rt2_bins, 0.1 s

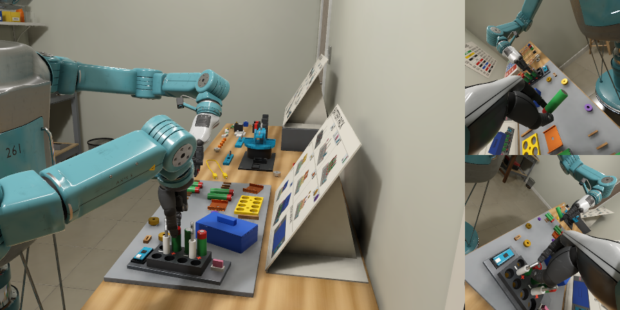R 482 -110 86, 3 3 -100, 0 100 3, 10, tips 16 29 124, 16 64 125, 7 45 62. L 488 147 114, -5 -1 -100, 5 100 -1, 6, tips 15 -32 125, 16 -60 126, 6 -44 64. Camera 611 -827 442, -3 96 -28, 100 4 2

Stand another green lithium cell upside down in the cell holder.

0 128 128 137 128 128 128 217 128 128 128 128 129 128 128 127 131 130 119 129 129 142 129 255 128 127 128 128 129 127 128 128 128
